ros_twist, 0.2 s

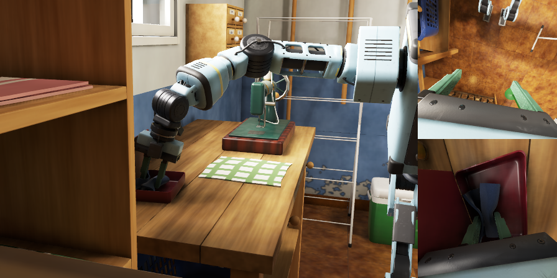R 406 -791 34, 5 -26 -97, -11 96 -26, 32. L 432 -14 260, 0 0 -100, 0 100 0, 110. Camera 1416 -333 405, -93 -28 -23, -29 96 1

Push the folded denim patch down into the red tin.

right_twist: {linear: {x: 0.002, y: 0.002, z: 0.003}, angular: {x: 0.01, y: 0.02, z: 0.00}}
right_gripper: {position: 0.032}
left_twist: {linear: {x: 0.000, y: 0.000, z: 0.000}, angular: {x: 0.00, y: 0.00, z: 0.00}}
left_gripper: {position: 0.110}
